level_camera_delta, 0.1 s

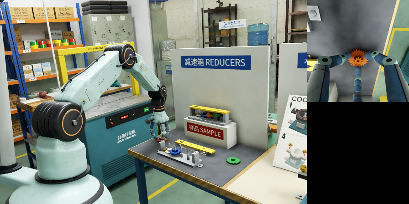R -5 531 1294, 0 100 0, -26 0 97, 39, tips 0 -28 147, 24 14 147, -24 14 147. Base. Camera 553, -2 25 97, 100 9 0

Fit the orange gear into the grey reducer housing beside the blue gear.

R500500500500500500490t500505500i495498500m505497500 B500500500
